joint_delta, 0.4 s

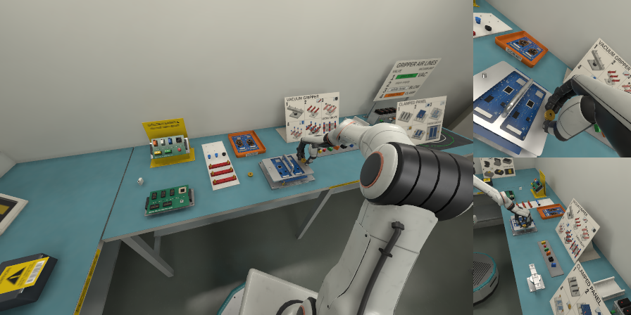R joints 6 27 89 25 46 -74, 740 27 76, 0 0 -100, 84 54 0, 25, tips 20 41 177, 34 87 178, 8 89 178, -14 61 79, -31 59 72. Torso joints 473. Base. Head 18 42. Camera 22 182 667, 70 23 -67, 31 -95 0

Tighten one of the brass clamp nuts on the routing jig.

R500500500500500500523t501490500i500514500m500512500r500496511l501496509 B500500500
